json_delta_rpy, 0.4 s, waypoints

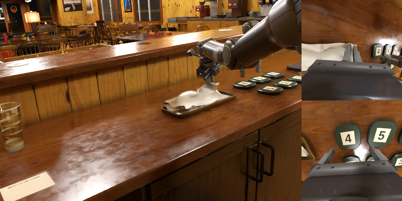R 677 -372 75, 0 0 -100, 0 -100 0, 110. L 720 -134 72, 35 -44 -82, -1 -88 47, 8. Camera -162 820 422, 78 -55 -31, -59 -80 -7

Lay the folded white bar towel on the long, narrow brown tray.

{"right": {"position": {"x": 0.0, "y": -0.1, "z": -0.1}, "rotation": {"roll": 0.0, "pitch": -0.1, "yaw": 0.0}}, "left": {"position": {"x": -25.0, "y": 4.1, "z": -5.4}, "rotation": {"roll": 3.6, "pitch": 4.0, "yaw": -1.6}, "grip": 0.07}}
